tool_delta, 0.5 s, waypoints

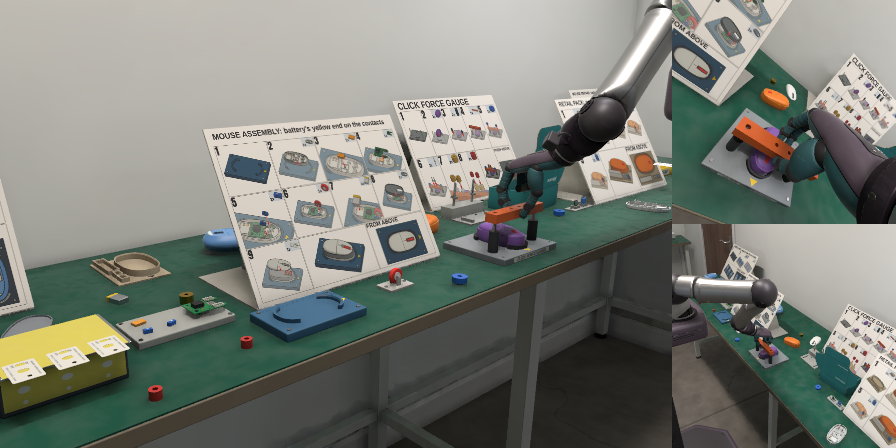R 357 297 1203, -11 99 12, -65 -16 74, 20, tips 15 29 124, 24 64 125, 6 65 125, -10 43 56, -22 42 51. Base. Camera 1187, 0 27 96, 100 -1 0

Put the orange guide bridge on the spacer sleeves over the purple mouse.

R500499501500500500486t504534485i498484494m500484493r500500500l500500500
